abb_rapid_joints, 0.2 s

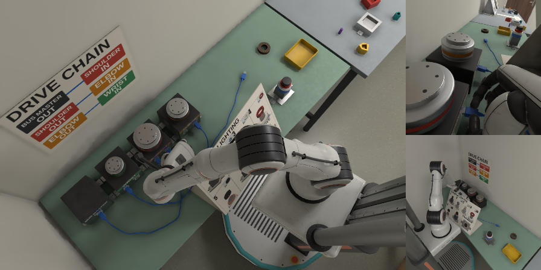R joints -40 38 107 -65 73 162, 551 181 35, 42 -7 -91, -21 -98 -3, 1, tips 20 50 153, 28 81 157, 9 64 89, -14 61 80, -31 59 72. Torso joints 587. Base. Camera 232 398 1245, 20 -27 -94, -82 -57 -1
MoveAbsJ [-40.1,37.9,107.3,-64.9,73.5,162.0], vmax, fine, tool0;
g_MoveTo 1.4;
Set_thumb [20.3,49.8,153.2];
Set_index [28.0,81.4,156.6];
Set_middle [9.3,63.5,89.5];
Set_ring [-14.2,61.2,79.8];
Set_little [-31.3,59.4,72.4];
Set_torso [587.2];
Set_base [0.0,0.0,0.0];

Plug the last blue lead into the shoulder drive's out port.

MoveAbsJ [-40.5,38.1,107.1,-64.5,73.9,161.7], vmax, fine, tool0;
g_MoveTo 0.0;
Set_thumb [26.8,64.1,146.9];
Set_index [29.2,65.2,147.6];
Set_middle [9.3,62.8,89.8];
Set_ring [-14.3,61.4,79.6];
Set_little [-30.8,59.4,72.3];
